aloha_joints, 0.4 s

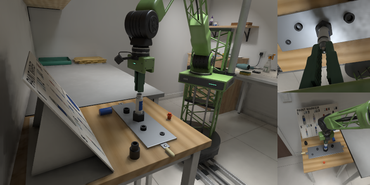R joints -4 42 90 0 47 22, 926 64 925, 0 0 -100, -31 -95 0, 10. Torso joints 580. Base. Camera 1392 436 1139, -73 -59 -34, -63 77 3
[-0.074, 0.733, 1.576, -0.004, 0.829, 0.392, 0.10, 0.580, 0.000, 0.000, 0.000]

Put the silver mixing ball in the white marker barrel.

[-0.074, 0.741, 1.585, -0.004, 0.811, 0.384, 0.20, 0.580, 0.000, 0.000, 0.000]
